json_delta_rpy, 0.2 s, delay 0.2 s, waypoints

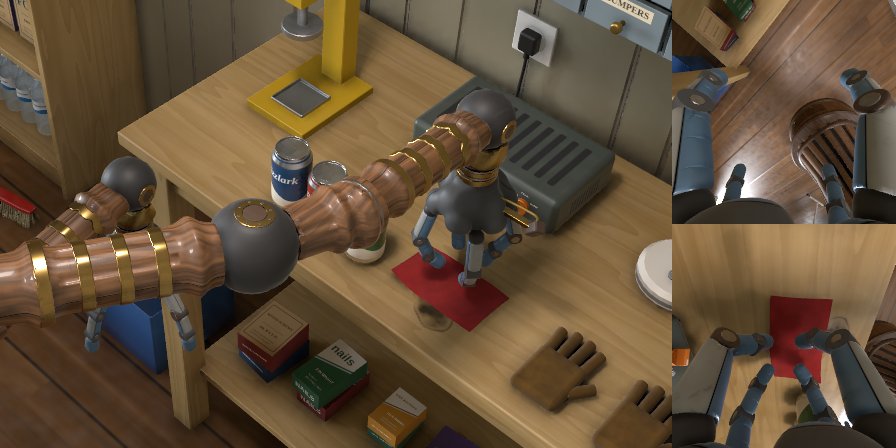R 892 -495 930, 1 0 -100, -72 70 -1, 50, tips 0 -35 179, 35 0 179, 0 35 179, -35 0 179. L 580 -92 745, 0 0 -100, 0 -100 0, 195, tips 0 110 179, 110 0 179, 0 -110 179, -110 0 179. Camera -126 -1095 2199, 53 45 -72, 67 -74 4

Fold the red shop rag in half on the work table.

{"right": {"position": {"x": -10.2, "y": -1.5, "z": 23.5}, "rotation": {"roll": -0.4, "pitch": 1.0, "yaw": 0.0}, "thumb": {"thumb_x": 0.0, "thumb_y": 0.5, "thumb_z": 0.0}, "index": {"index_x": 0.2, "index_y": 0.1, "index_z": 0.0}, "middle": {"middle_x": 0.1, "middle_y": 0.2, "middle_z": 0.0}, "ring": {"ring_x": -0.1, "ring_y": -0.1, "ring_z": 0.0}}, "left": {"position": {"x": -0.4, "y": -0.4, "z": 0.2}, "rotation": {"roll": 0.0, "pitch": -0.1, "yaw": 0.0}}}
